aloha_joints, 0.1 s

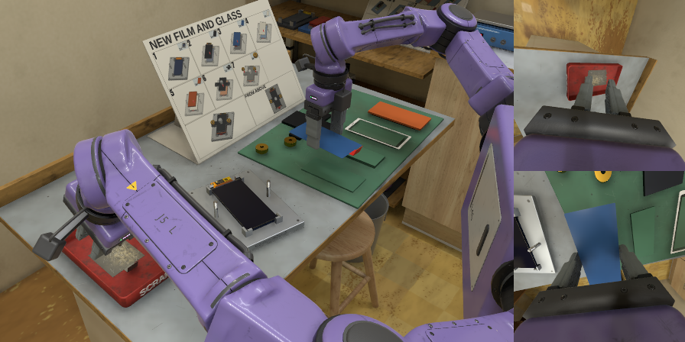R joints 124 63 73 118 -30 -118 -59, 422 -238 106, -1 -1 -100, -46 -89 1, 69. L joints 118 43 71 77 -53 -78 -60, 672 237 158, 46 -20 -86, 79 -34 50, 26. Torso joints 680. Base. Camera 287 637 654, 25 -76 -59, -95 -31 0
[2.068, 0.755, 1.240, 1.338, -0.919, -1.359, -1.039, 0.28, 2.168, 1.091, 1.275, 2.062, -0.529, -2.052, -1.033, 0.74, 0.680, 0.000, 0.000, 0.000]

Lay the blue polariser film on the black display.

[2.067, 0.756, 1.240, 1.337, -0.919, -1.359, -1.041, 0.28, 2.117, 0.847, 1.282, 1.885, -0.564, -1.940, -0.979, 0.71, 0.680, 0.000, 0.000, 0.000]
